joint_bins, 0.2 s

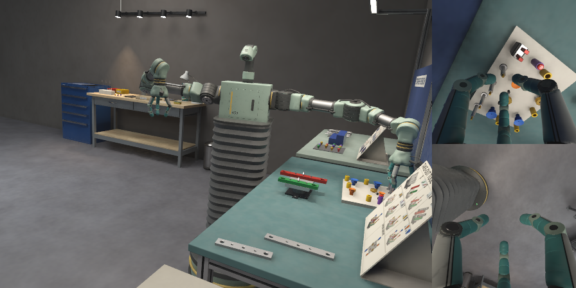R joints 136 88 -109 129 -126 142 -101, 283 -420 270, 0 0 -100, 1 -100 0, 63, tips 0 -39 147, 34 20 147, -34 20 147. L joints 91 72 -106 38 -108 97 -100, 395 736 99, 0 0 -100, 81 -59 -1, 34, tips 0 25 147, 22 -12 146, -22 -12 146. Torso joints 406. Base. Camera 1835 252 513, -95 -21 -23, -24 97 7

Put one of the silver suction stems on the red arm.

128 128 128 128 128 128 128 112 128 128 128 128 128 128 128 128 128 128 128 128 128 128 128 128 61 128 128 128 128 128 128 128 128 128 128 128 128 128
